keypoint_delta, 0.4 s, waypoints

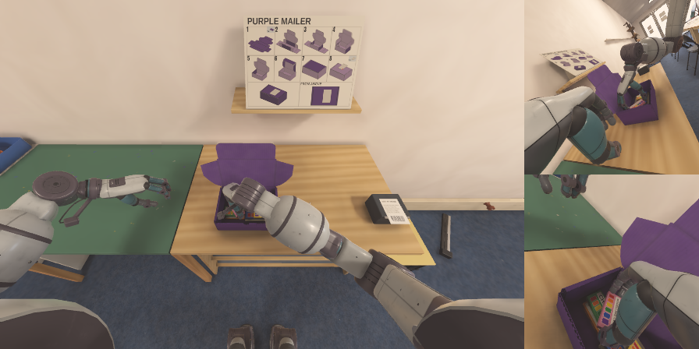R -114 682 391, 1 100 -1, -50 1 87, 76, tips 21 10 153, 30 105 155, 6 107 154. L -375 566 357, 34 93 17, -82 38 -44, 35, tips 22 -30 153, 30 -86 154, 6 -86 154. Base. Head 0 50. Camera 1542, 0 77 64, 100 0 0

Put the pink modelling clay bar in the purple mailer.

R502514499501502497497500505t500499500i500501500m500501500 L501499500496502498503499502t500500500i500500500m500500500 B500500500
